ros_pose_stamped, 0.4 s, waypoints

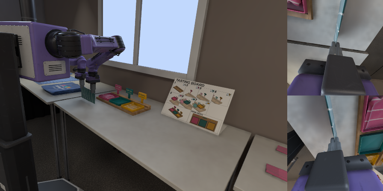R 462 7 115, 0 0 -100, 97 -26 0, 2. L 508 173 115, 0 0 -100, -97 26 0, 2. Base. Camera -434 -860 473, 86 41 -29, 45 -89 8
right_pose: {position: {x: 0.4617, y: 0.0073, z: 0.1153}, orientation: {x: -0.794, y: -0.608, z: 0.002, w: 0.001}}
right_gripper: {position: 0.0020}
left_pose: {position: {x: 0.5077, y: 0.1733, z: 0.1147}, orientation: {x: -0.608, y: 0.794, z: 0.000, w: 0.001}}
left_gripper: {position: 0.0020}
base: {forward: 0.0000, left: 0.0000, turn_left: 0.000}

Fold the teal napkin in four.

right_pose: {position: {x: 0.4617, y: 0.0073, z: 0.1133}, orientation: {x: -0.791, y: -0.612, z: 0.002, w: 0.000}}
left_pose: {position: {x: 0.5068, y: 0.1751, z: 0.1127}, orientation: {x: -0.606, y: 0.795, z: 0.000, w: -0.002}}
left_gripper: {position: 0.0019}
